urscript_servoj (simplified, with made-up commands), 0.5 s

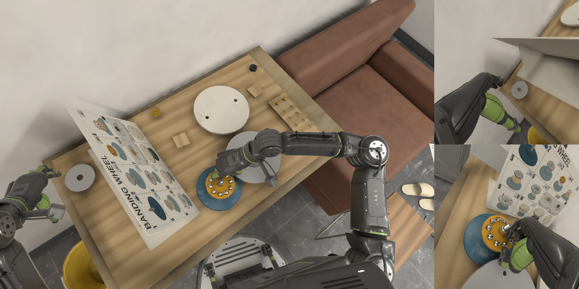R joints 105 24 -90 99 111 -57 -12, 419 54 69, 1 0 -100, 8 100 0, 12, tips 18 28 107, 18 65 108, 7 44 70, -10 41 62, -22 40 55. L joints 121 74 -78 74 90 -95 -5, 450 522 219, 0 -1 -100, -100 9 0, 96, tips 15 12 123, 21 -106 124, 4 -106 125, -13 -107 122, -28 -104 102. Torso joints 256. Base. Camera 201 222 904, 37 -19 -91, -30 -95 8
right: servoj([1.8342, 0.4230, -1.5778, 1.7230, 1.9441, -0.9922, -0.2157])
right: rq_move(224)
right: set_thumb([0.018, 0.028, 0.107])
right: set_index([0.018, 0.065, 0.108])
right: set_middle([0.007, 0.044, 0.070])
right: set_ring([-0.010, 0.041, 0.062])
right: set_little([-0.022, 0.040, 0.055])
left: servoj([2.1099, 1.2986, -1.3677, 1.2829, 1.5731, -1.6586, -0.0792])
left: rq_move(0)
left: set_thumb([0.015, 0.012, 0.123])
left: set_index([0.021, -0.106, 0.124])
left: set_middle([0.004, -0.106, 0.125])
left: set_ring([-0.013, -0.107, 0.122])
left: set_little([-0.028, -0.104, 0.102])
set_torso([0.256])
set_base([0.000, 0.000, 0.0000])

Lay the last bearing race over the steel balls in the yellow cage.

right: servoj([1.8603, 0.4613, -1.5258, 1.7037, 1.9952, -1.0682, -0.2507])
right: rq_move(225)
right: set_index([0.019, 0.065, 0.108])
right: set_middle([0.007, 0.044, 0.074])
right: set_ring([-0.010, 0.041, 0.065])
right: set_little([-0.022, 0.040, 0.059])
left: servoj([2.1105, 1.2978, -1.3676, 1.2841, 1.5727, -1.6592, -0.0775])
set_base([0.000, 0.000, -0.0002])
